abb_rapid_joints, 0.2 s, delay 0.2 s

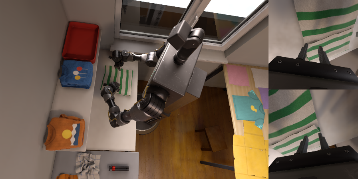R joints 11 -4 -13 74 -14 -100 19, 420 -149 72, -22 -7 -97, 17 -99 4, 36. L joints 18 17 -49 87 -64 -50 107, 356 66 72, 1 -30 -95, -9 -95 30, 36. Torso joints 944. Base. Camera 172 513 1434, 2 -36 -93, -89 -42 14
T_ROB_R: MoveAbsJ [11.4,-4.1,-13.1,74.2,-14.4,-99.7,18.9], vmax, fine, tool0;
T_ROB_R: g_MoveTo 35.6;
T_ROB_L: MoveAbsJ [17.8,17.1,-48.9,86.5,-63.6,-49.9,106.7], vmax, fine, tool0;
T_ROB_L: g_MoveTo 35.6;
Set_torso [944.3];
Set_base [0.0,0.0,0.0];

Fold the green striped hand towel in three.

T_ROB_R: MoveAbsJ [11.1,-3.6,-13.1,75.3,-15.7,-96.6,17.0], vmax, fine, tool0;
T_ROB_L: MoveAbsJ [17.8,17.5,-50.1,87.4,-60.1,-52.5,104.6], vmax, fine, tool0;
Set_base [0.1,0.0,0.0];
